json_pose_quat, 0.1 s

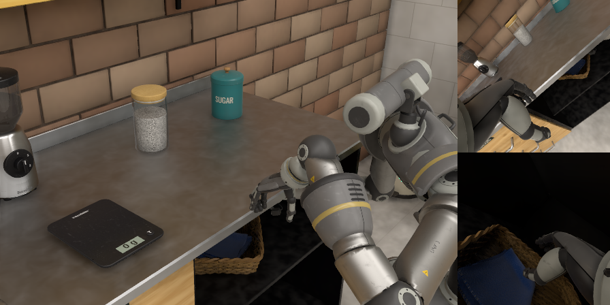R 679 -341 131, 42 -4 -91, 90 -10 42, 60, tips 12 24 104, 18 96 101, 3 98 104, -11 95 101, -23 85 87. L 621 120 462, 0 0 -100, -71 70 0, 57, tips 13 -4 104, 18 -74 105, 4 -74 105, -10 -75 102, -23 -76 91. Camera 794 1092 1093, -6 -89 -45, -100 7 1
{"right": {"position": [0.679, -0.341, 0.131], "rotation": [0.161, 0.726, 0.653, 0.145], "gripper": 0.060, "thumb": [0.012, 0.024, 0.104], "index": [0.018, 0.096, 0.101], "middle": [0.003, 0.098, 0.104], "ring": [-0.011, 0.095, 0.101], "little": [-0.023, 0.085, 0.087]}, "left": {"position": [0.621, 0.120, 0.462], "rotation": [0.002, 0.384, -0.923, -0.001], "gripper": 0.057, "thumb": [0.013, -0.004, 0.104], "index": [0.018, -0.074, 0.105], "middle": [0.004, -0.074, 0.105], "ring": [-0.010, -0.075, 0.102], "little": [-0.023, -0.076, 0.091]}}

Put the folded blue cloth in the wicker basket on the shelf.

{"right": {"position": [0.651, -0.340, 0.129], "thumb": [0.012, 0.025, 0.104], "index": [0.018, 0.095, 0.102], "ring": [-0.011, 0.094, 0.100], "little": [-0.023, 0.085, 0.088]}, "left": {"little": [-0.023, -0.076, 0.092]}}
